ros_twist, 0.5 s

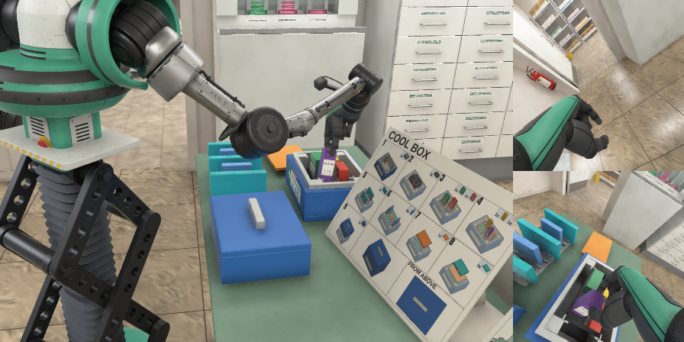R 487 -390 159, -24 2 -97, 71 69 -16, 13, tips 15 27 124, 15 67 125, 7 45 63, -10 43 56, -22 42 51. L 381 545 172, 0 0 -100, -70 -71 0, 11, tips 16 -28 124, 15 -66 126, 6 -43 74, -10 -40 66, -21 -40 60. Base. Camera -587 -923 630, 74 53 -41, 59 -81 1

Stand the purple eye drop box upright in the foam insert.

right_twist: {linear: {x: 0.009, y: 0.001, z: -0.013}, angular: {x: 0.00, y: -0.01, z: 0.00}}
right_gripper: {position: 0.001}
right_thumb: {thumb_x: 0.000, thumb_y: 0.000, thumb_z: 0.000}
right_index: {index_x: 0.000, index_y: 0.000, index_z: 0.000}
right_middle: {middle_x: 0.000, middle_y: 0.000, middle_z: 0.000}
right_ring: {ring_x: 0.000, ring_y: 0.000, ring_z: 0.000}
right_little: {little_x: 0.000, little_y: 0.000, little_z: 0.000}
left_twist: {linear: {x: 0.000, y: 0.000, z: 0.000}, angular: {x: 0.00, y: 0.00, z: 0.00}}
left_gripper: {position: 0.011}
left_thumb: {thumb_x: 0.000, thumb_y: 0.000, thumb_z: 0.000}
left_index: {index_x: 0.000, index_y: 0.000, index_z: 0.000}
left_middle: {middle_x: 0.000, middle_y: 0.000, middle_z: 0.000}
left_ring: {ring_x: 0.000, ring_y: 0.000, ring_z: 0.000}
left_little: {little_x: 0.000, little_y: 0.000, little_z: 0.000}
cmd_vel: {linear: {x: 0.000, y: 0.000}, angular: {z: 0.000}}
